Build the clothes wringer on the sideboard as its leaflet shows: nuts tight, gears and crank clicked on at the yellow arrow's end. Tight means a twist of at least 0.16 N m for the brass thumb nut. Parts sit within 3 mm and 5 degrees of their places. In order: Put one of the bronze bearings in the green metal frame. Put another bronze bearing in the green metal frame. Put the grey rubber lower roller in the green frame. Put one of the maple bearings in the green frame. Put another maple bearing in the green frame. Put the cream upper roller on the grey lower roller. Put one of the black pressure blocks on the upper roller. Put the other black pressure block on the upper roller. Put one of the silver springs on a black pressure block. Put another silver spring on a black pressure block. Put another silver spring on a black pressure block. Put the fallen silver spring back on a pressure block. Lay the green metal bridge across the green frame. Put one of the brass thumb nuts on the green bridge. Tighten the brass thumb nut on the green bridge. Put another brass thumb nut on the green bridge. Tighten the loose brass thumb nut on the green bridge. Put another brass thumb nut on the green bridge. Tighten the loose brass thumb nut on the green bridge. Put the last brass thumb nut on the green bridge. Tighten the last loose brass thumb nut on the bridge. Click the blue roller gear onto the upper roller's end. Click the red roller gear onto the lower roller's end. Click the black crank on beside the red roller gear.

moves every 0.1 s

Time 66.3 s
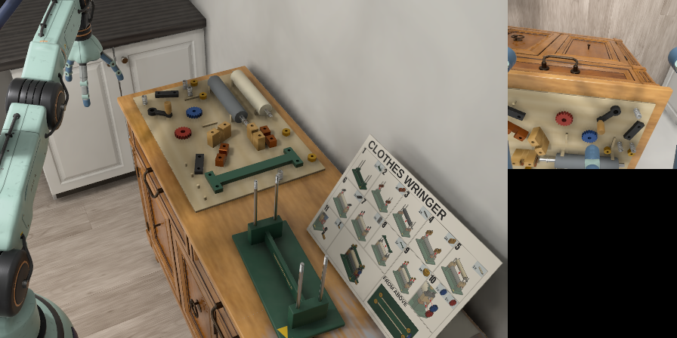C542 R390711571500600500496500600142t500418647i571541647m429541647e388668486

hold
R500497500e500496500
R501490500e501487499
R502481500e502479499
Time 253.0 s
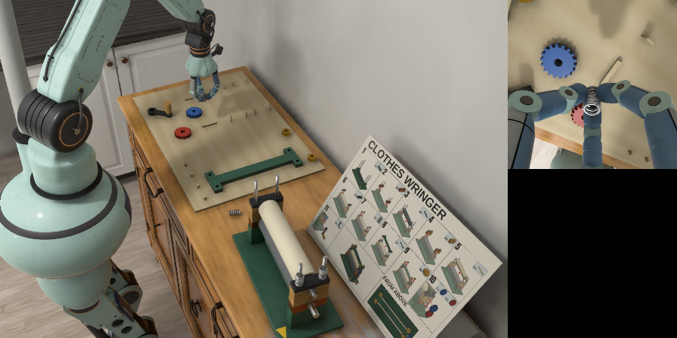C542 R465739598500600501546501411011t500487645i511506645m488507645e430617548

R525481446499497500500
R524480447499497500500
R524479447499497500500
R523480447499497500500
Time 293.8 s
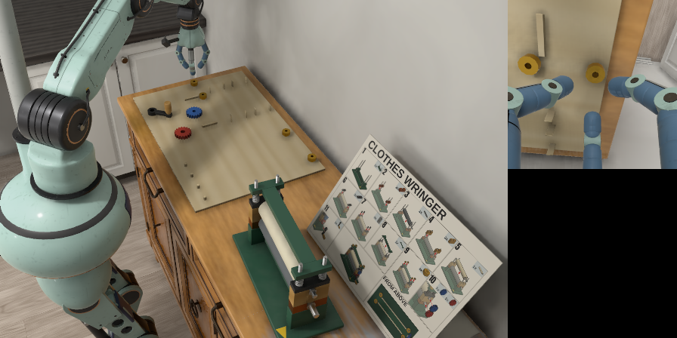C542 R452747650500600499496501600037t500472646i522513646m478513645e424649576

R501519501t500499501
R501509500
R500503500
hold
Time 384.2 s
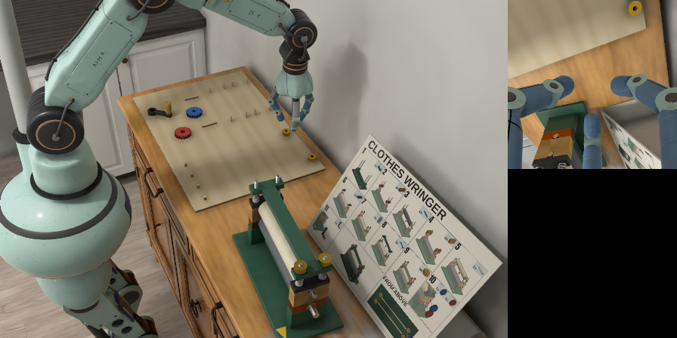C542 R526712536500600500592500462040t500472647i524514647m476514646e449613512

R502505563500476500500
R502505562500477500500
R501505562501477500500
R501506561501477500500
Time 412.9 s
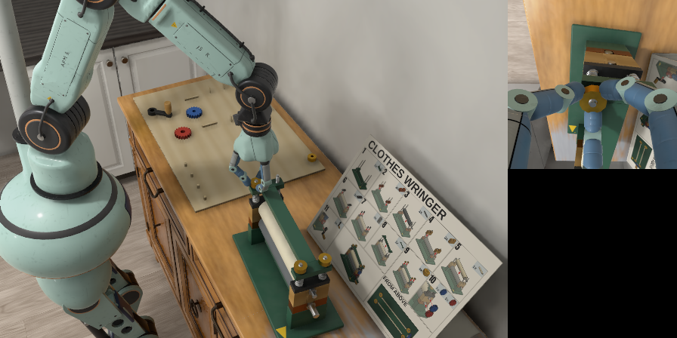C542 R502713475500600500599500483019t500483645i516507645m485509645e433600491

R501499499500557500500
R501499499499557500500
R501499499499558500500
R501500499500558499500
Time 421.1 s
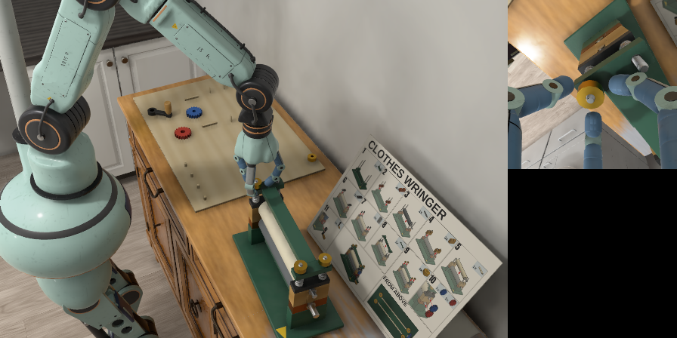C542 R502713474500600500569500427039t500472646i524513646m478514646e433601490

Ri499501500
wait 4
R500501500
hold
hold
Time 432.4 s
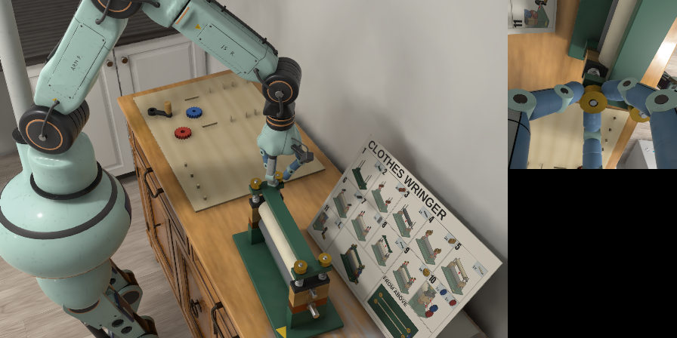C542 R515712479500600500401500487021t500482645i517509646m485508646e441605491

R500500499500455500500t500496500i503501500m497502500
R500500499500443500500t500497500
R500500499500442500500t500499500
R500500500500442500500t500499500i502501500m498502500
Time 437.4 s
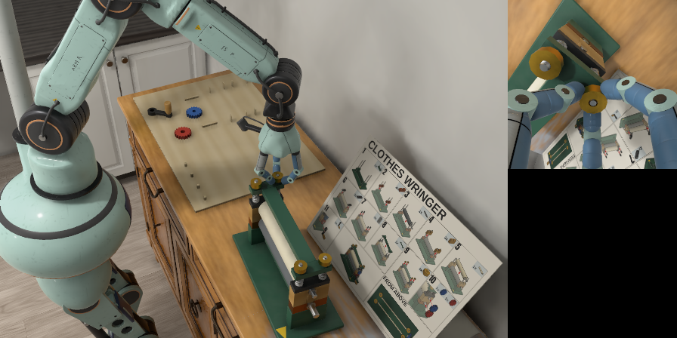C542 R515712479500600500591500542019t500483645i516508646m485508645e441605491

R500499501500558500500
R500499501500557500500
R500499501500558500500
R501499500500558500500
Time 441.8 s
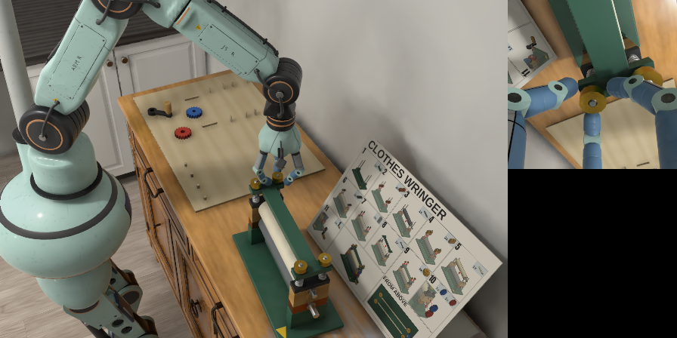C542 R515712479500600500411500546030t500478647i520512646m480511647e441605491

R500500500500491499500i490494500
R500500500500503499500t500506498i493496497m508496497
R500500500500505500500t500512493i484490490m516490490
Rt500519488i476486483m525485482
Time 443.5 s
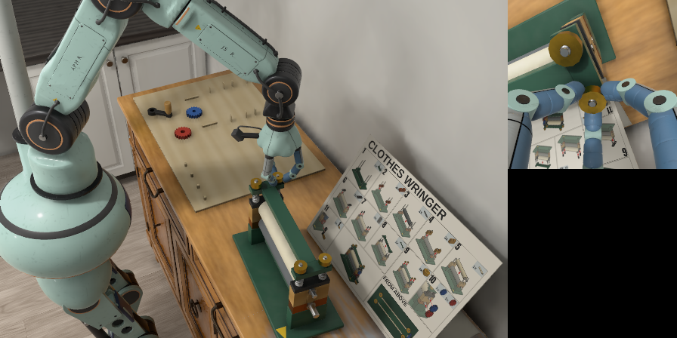C542 R514713479500600500564500576019t500483646i515509646m486509646e441605491

R501499500500558500500m522483483
R500499500500557500500
R500499500500557500500
R500499499500557500500
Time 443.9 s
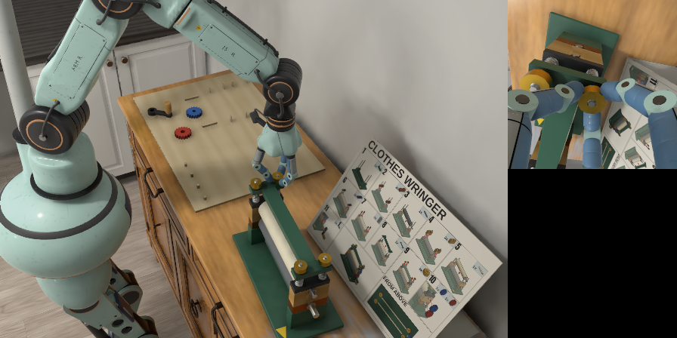C542 R515713479499600500600501500019t500483646i515509645m485508646e441605491

R500499499500558499500
R500499500500558499500
R500499500500558500500
R500499500500557500500
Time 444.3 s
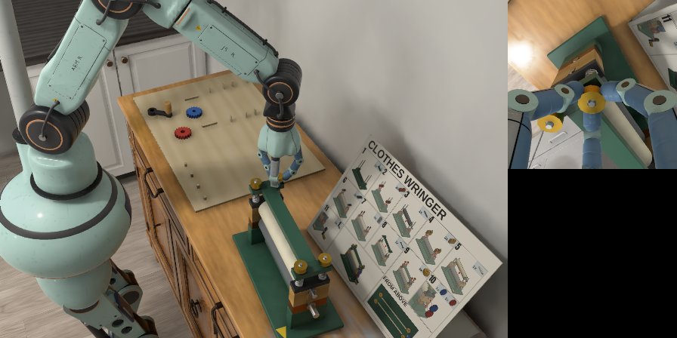C542 R515713479500600500565500424019t500483646i515509645m485508646e441605491

R500499500500557500500i477486485m522484484
R500499500500558500500
R500499500500558500500
R500499501500557499500
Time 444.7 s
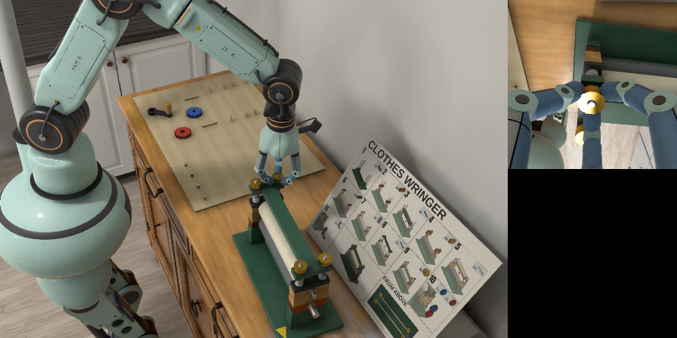C542 R515713479500600500483500401019t500483646i514509645m485508646e441605491

R500499501500557499500
R500499501500558500500
R500499500500558500500
R500499500500558500500
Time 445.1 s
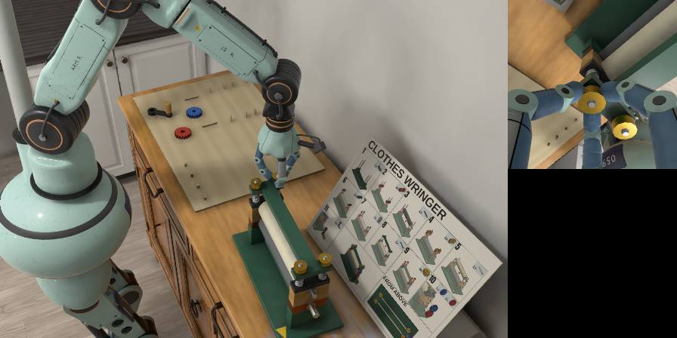C542 R514713479500600500414500449019t500483646i515509646m485508646e441605491

R500499501500554500500t500515492i483488489m517487489
R500499501500535500500t500505498i494496497m506495497
R501499501500512500500t500499500i501501500m499500500
R501499500500480500500t500497500i502502500m497501500
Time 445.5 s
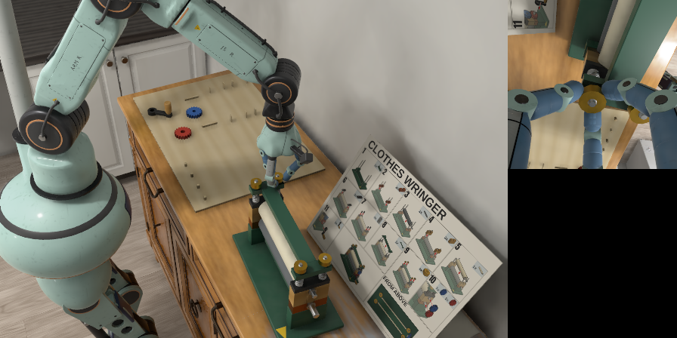C542 R515713479501600500401501484022t500481646i517510646m484510647e441605491

R500499500500454500500t500495500i503502500m496502500
R500500500499443500500t500493500i505502500m495503500
R500501500499442500500t500495500
R500500500500442501500
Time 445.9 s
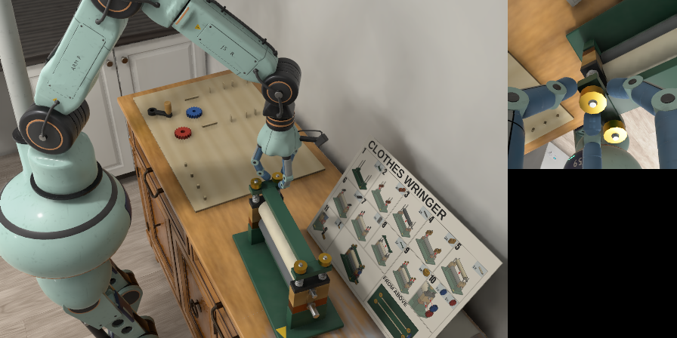C542 R515713479500600500446500416034t500475646i521513646m479512647e441605491

R500500499500441501500
R500501499500442500500
R500501500500442500500
R500500500500442500500
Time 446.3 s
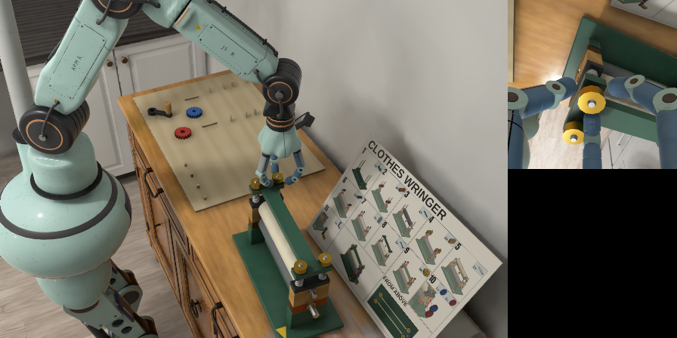C542 R515713479500600500531500405035t500475646i522513646m478512646e441605491

R500500500500441500500
R500500500500441500500
R500500500500441501500
R500500500500442501500
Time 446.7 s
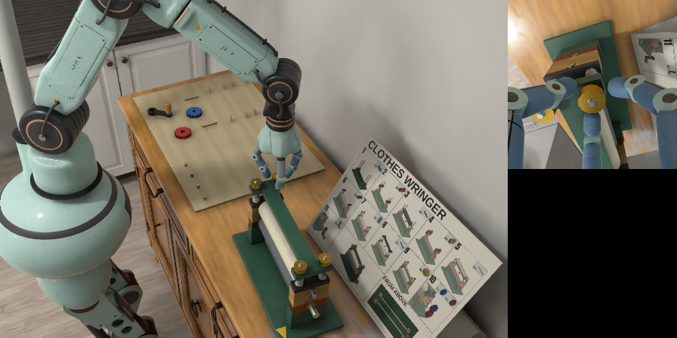C542 R515713479500600500593500465035t500475646i522513646m478512646e441605491

R500500500500442500500
R500500500500441500500
R500500500500441500500
R500500500500441500500
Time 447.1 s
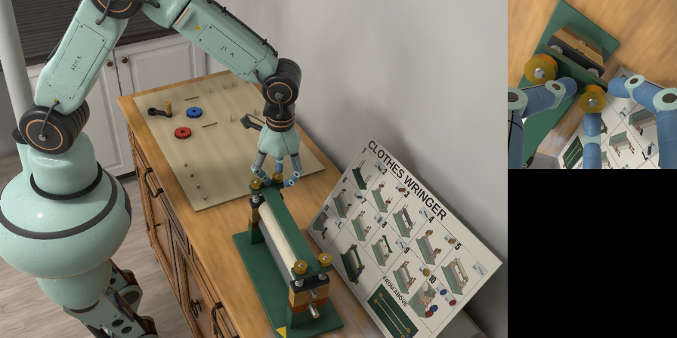C542 R515713479500600500587500550035t500475646i522513646m478512646e441605491

R500499500500442500500
R500499500500442500500
R500500500500441500500
R500501500499442500500
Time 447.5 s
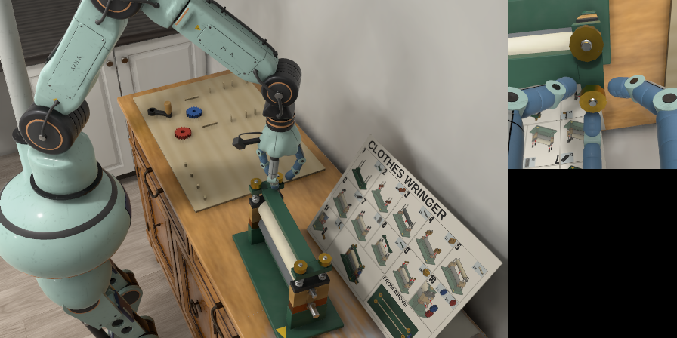C542 R515713479500600500516500599035t500475646i522513646m478512646e441605491

R500500500499441500500
R500500500500442500500
R500500500500441500500
R500500500500441500500
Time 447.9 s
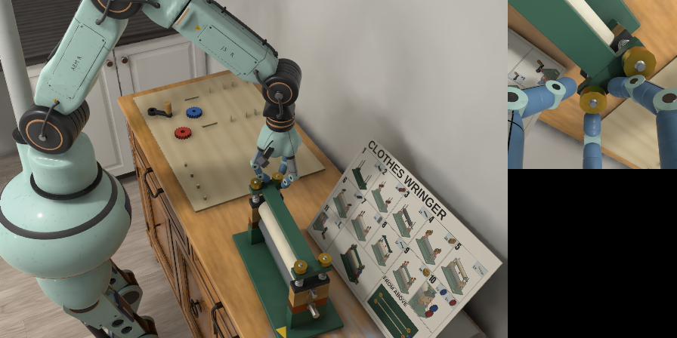C542 R515713479500600500434500575034t500475646i521513646m478512646e441605491

R500500500500446500500t500505500i496497500m505497500
R500500500500468500500t500511500i492494500m510494500
R500500500500491500500t500511500i491494500
R500500500500503500500t500502499i497498498m504498498
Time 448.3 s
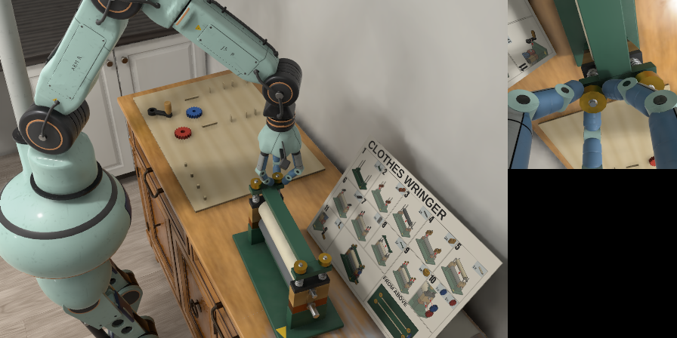C542 R515712479500600500411500545022t500482647i517510647m484509648e441605491

R500500500500505500500t500507496i489493494m511494493
R500501500t500515491i479488486m521488485
Rt500519490i475486484m525486483
Ri475488484m524486484
hold
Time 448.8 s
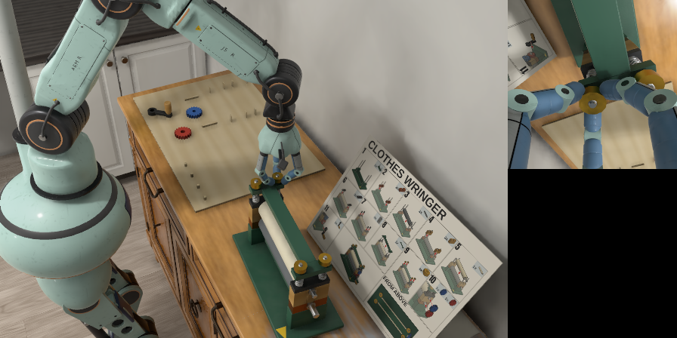C542 R515713479500600500412500548019t500483645i516508645m485509646e441605491

R500499500500504500500
R500499500500525500500m523485484
R500499500500546500500
R500499500500555500500
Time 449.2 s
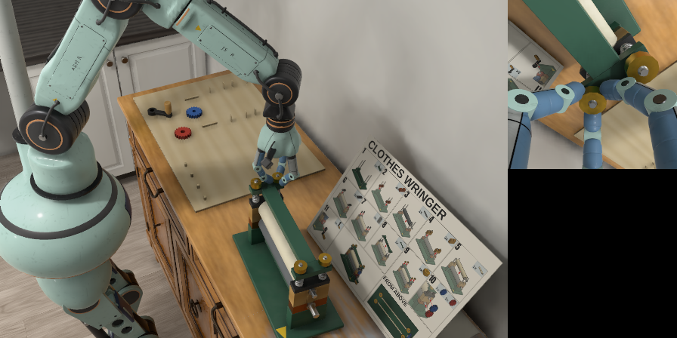C542 R514713479500600500443500582019t500483645i516508645m485509646e441605491

R500499500500557500500
R500499500500558500500
R500499500500558500500i475490484
R500499500500558500500
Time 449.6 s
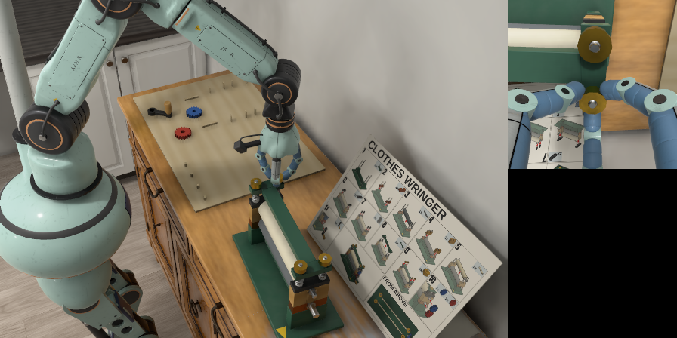C542 R514713479500600500526500597019t500483645i516508645m485509646e441605491

R500498500500558500500
R501498499500557500500
R501499499500558500500
R501499499500558500500
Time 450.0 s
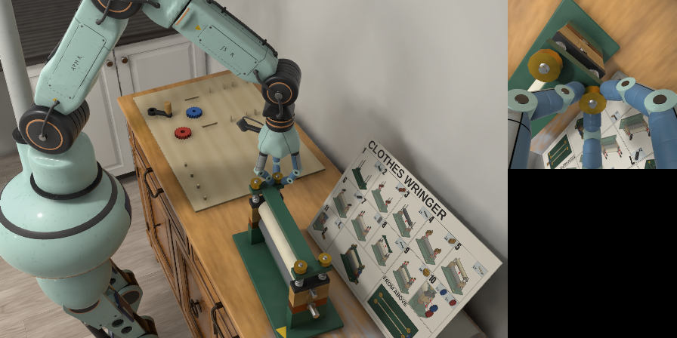C542 R514713479500600500591500542019t500483645i515508645m485509646e441605491

R501499499500558500500
R501499499500557500500
R501499499500558500500
R501499499500558499500
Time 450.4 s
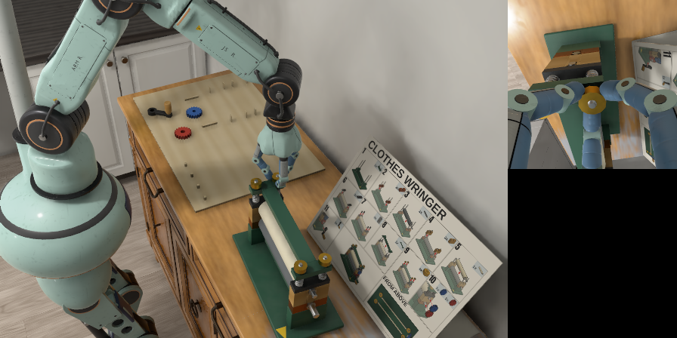C542 R515713479499600500591500458019t500483645i515508645m485508646e441605491

R501499499500558499500i475491485
R500499499500557500500
R500499499500558500500
R500499499500558500500
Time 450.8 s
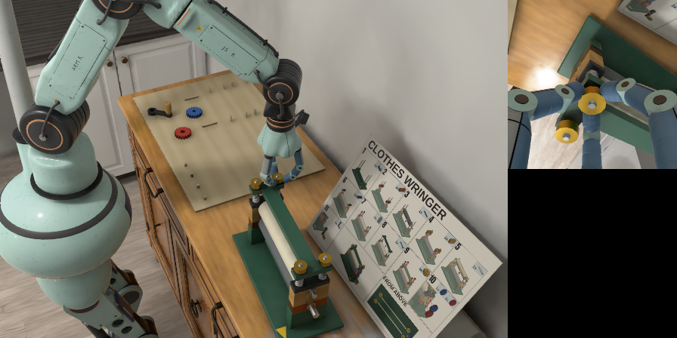C542 R515713479500600500526500404019t500483645i515508645m484508646e441605491

R500499499500558500500
R500499499500557500500
R500499500500557499500
R499499500499558500500
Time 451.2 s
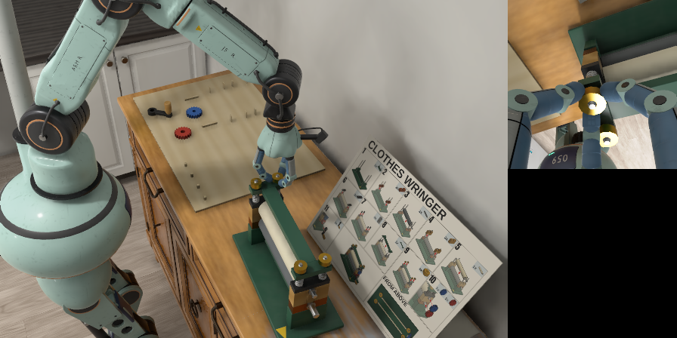C542 R515713479500600500443500418019t500483645i514509645m484508646e441605491

R499499500500558500500
R499499500500558500500
R499499500500554500500t500513493i482492490m519489489
R500499501500536500500t500505498i493497497m507496497
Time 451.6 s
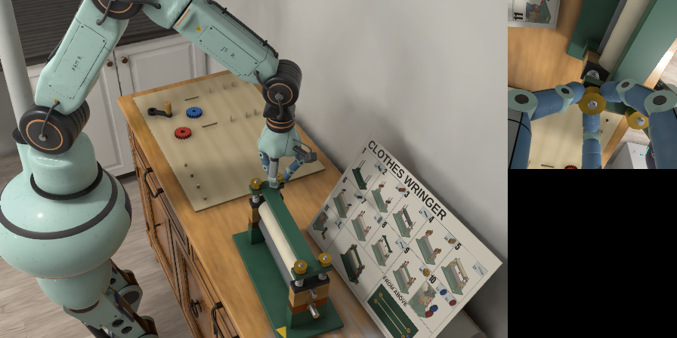C542 R515713479500600500401500484019t500483645i515509645m484508646e441605491

R500499500500511500500t500499500i501501500m499500500
R500499500500479500500t500497500i502502500m497501500
R500499501500454500500t500495500i503502500m496502500
R499500501500443500500
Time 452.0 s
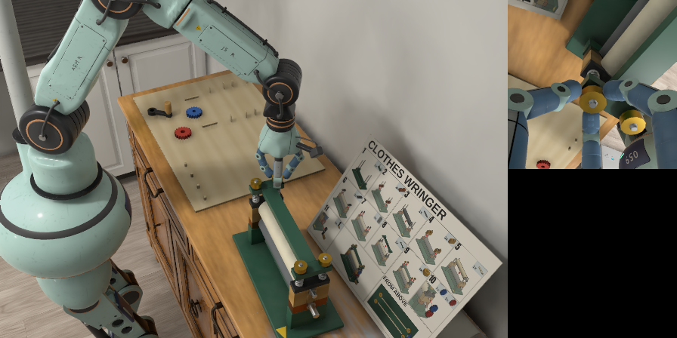C542 R515713479500600500415500447027t500479646i517511646m480510646e441605491

R499500500500441500500t500498500
R500500500500442500500t500499500i502501500m499501500
R500500500500441500500t500499500i502501500m499501500
R500500500500441500500t500498501i503501501m499501500
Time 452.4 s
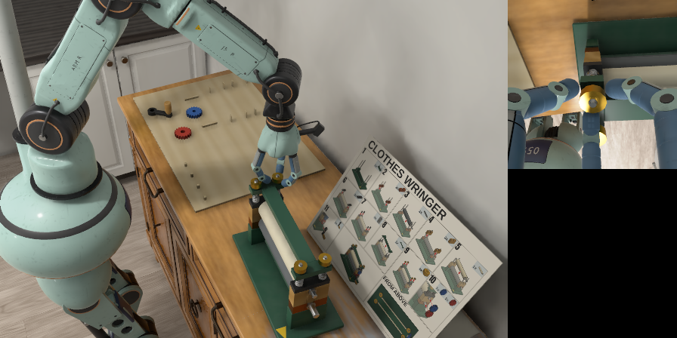C542 R515713479500600500488500401030t500477646i520512646m479510646e441605491

R500500499500441500500t500498501m499502501
R500500499500441500500
R500500499500442500500t500499500
R501500500500442500500
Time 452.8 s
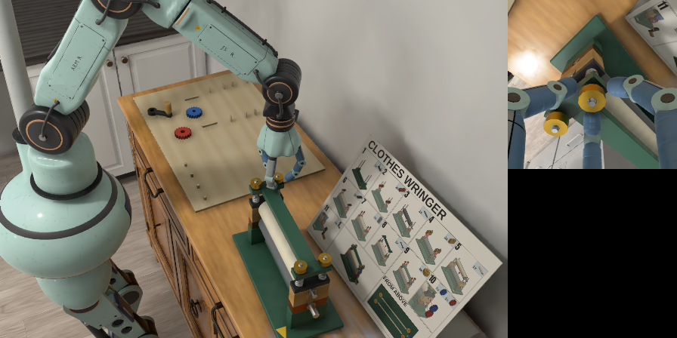C542 R515713479500600500569500427034t500475646i521512647m478512647e441605491

R501500500500442500500
R500500500500441500500
R500500500500441500500
R500500500500441500500
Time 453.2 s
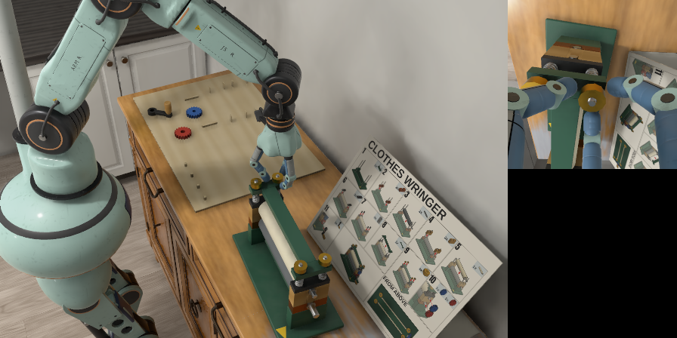C542 R515713479500600500600500507034t500475646i521512647m478512647e441605491

R500500500500441500500
R500500500500441500500
R500500500500442500500
R500500501499441500500
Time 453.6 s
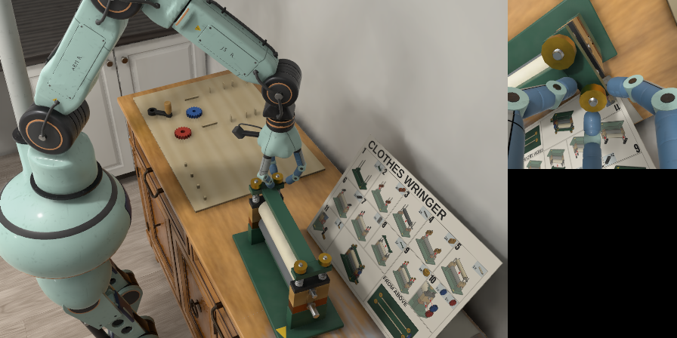C542 R515713479500600500557500582034t500475646i521512647m478512647e441605491

R500500501499441500500
R500500500500441501500
R500500500500441501500
R500500500500441500500
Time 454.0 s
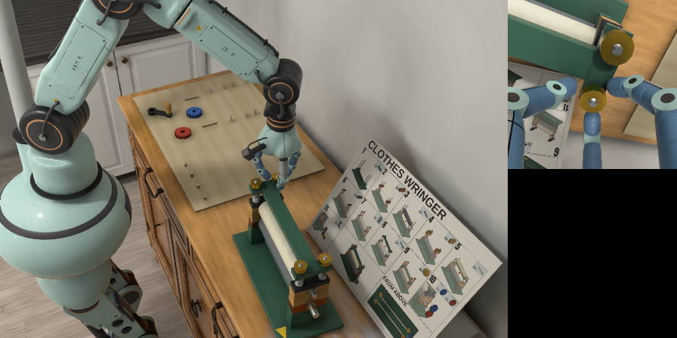C542 R515713479500600500473500596034t500475646i521512647m478512647e441605491

R500500500500442499500
R500500499500441500500
R500500499500445500500t500505500i495497500m506497499
R500501500500468500500t500511500i491494500m511494499
